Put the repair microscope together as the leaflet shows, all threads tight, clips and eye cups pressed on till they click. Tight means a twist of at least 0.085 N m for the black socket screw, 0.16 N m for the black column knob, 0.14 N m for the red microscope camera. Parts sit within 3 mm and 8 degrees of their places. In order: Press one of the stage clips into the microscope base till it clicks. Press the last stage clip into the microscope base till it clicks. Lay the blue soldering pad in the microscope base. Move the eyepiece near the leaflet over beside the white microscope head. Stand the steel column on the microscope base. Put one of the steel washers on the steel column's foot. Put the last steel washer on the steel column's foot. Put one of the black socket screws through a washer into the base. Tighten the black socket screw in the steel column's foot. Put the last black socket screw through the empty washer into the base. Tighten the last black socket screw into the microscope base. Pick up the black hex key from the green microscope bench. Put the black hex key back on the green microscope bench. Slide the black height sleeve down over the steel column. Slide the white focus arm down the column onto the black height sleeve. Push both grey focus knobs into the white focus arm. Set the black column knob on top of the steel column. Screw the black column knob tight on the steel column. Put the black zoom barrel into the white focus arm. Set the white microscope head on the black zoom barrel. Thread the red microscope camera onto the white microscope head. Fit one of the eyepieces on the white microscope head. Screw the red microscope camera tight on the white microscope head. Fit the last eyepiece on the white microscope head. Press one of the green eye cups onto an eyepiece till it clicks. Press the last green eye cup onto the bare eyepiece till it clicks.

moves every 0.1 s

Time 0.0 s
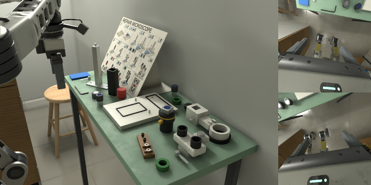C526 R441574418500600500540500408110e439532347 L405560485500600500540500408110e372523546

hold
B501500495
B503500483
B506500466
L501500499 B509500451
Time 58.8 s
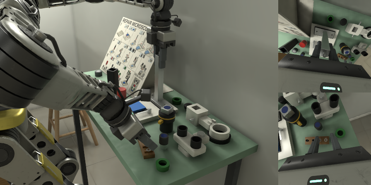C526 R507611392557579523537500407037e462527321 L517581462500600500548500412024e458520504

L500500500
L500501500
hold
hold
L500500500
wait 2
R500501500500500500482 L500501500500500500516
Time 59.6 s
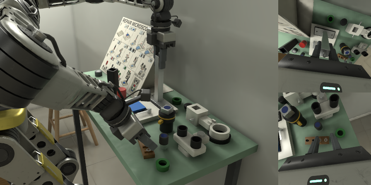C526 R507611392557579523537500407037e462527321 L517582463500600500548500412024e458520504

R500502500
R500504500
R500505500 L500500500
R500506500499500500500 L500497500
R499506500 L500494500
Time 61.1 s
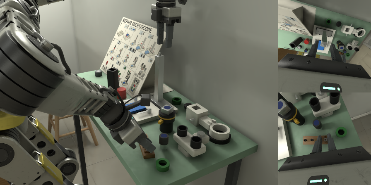C526 R507614392557579522537500407019e463530322 L520562465500600500548500412040e457512500

L503498501
hold
L500500500
hold
R500500500500500500497
R500500500500497500507
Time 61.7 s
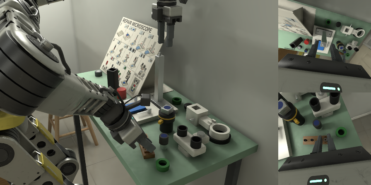C526 R507614392557579523537500407015e463530322 L521562465500600500548500412040e458512499

R500500500500494500500
R500500500500490500500
R500500501501488500500
R500500501501487500500
R499500501500486500500
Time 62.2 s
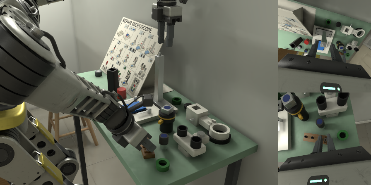C526 R507614392551579534555500417016e461526321 L521562465500600500548500412040e458512499

R500500500500486500500
R500500501500486500500
R500501500500489500500
R499501500500492500500
hold
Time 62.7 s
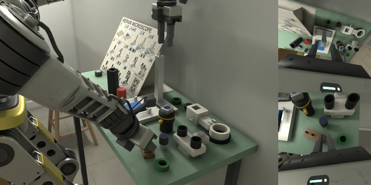C526 R507615392544579544571500429016e460522320 L521562465500600500548500412040e458512499

hold
hold
R500500501
R500501501
R500502501
R500502500
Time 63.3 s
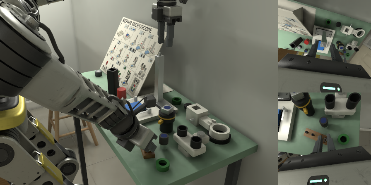C526 R506615393543579544571500430016e460523321 L521562465500600500548500412040e458512499

R500502500
hold
R500501500
hold
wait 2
R500500500500500500497
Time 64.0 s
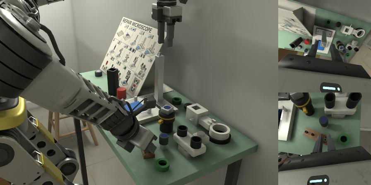C526 R506616393543579544571500430016e460523321 L521562465500600500548500412040e458512499

hold
R500500500500500500497
hold
hold
hold
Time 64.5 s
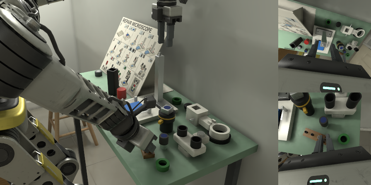C526 R506616393543579544571500430011e460523321 L521562465500600500548500412040e458512499

R500500500500499500497
R500500500500499500507
hold
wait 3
R500497500
R500492500
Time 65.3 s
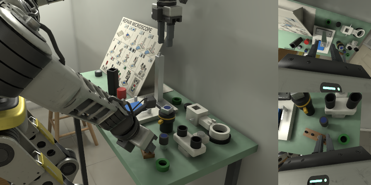C526 R506616393543579544572500430011e460523321 L521562465500600500548500412040e458512499

R499485500
R499479500
R500477503500501500500
R499478509
R497485518500502500500
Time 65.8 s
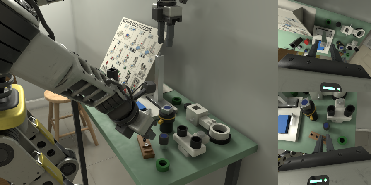C526 R506605394543579544571500430011e458515320 L521562465500600500548500412040e458512499

R495492525500503500500
R495496530500503500500
R495497531500503500500
R494497531500504500500
R494497532500504500500
